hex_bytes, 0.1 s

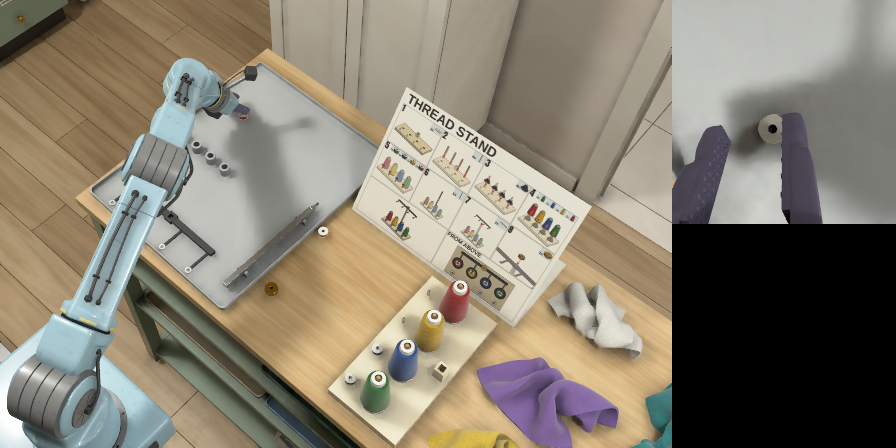R -179 1415 1210, 51 79 34, 56 0 -83, 36. Base. Camera 1464, 2 84 54, 100 -2 0

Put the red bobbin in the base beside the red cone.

7E180283580080080080E800800800
